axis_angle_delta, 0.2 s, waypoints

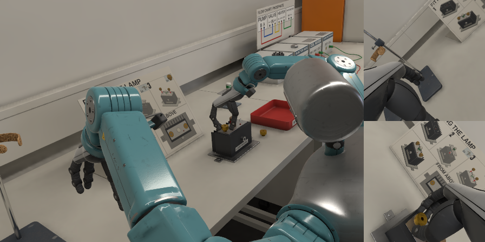R 566 -190 109, -1 0 -100, 95 32 -1, 24, tips 15 28 124, 24 67 125, 6 67 125. L 429 398 232, 0 0 -100, -100 0 0, 96, tips 15 12 123, 21 -106 124, 4 -106 125. Base. Camera -86 704 603, 64 -67 -39, -75 -65 -10

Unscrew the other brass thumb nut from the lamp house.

right position: 0.2 0.1 0.0; rotation: 0.00 -0.03 -1.00 27.5; gripper: 2.3; thumb: 0.0 -0.1 0.0; index: 0.0 -0.1 0.0; middle: 0.0 -0.1 0.0
left position: 0.0 0.0 -0.1
base: 0.0 -0.1 0.0
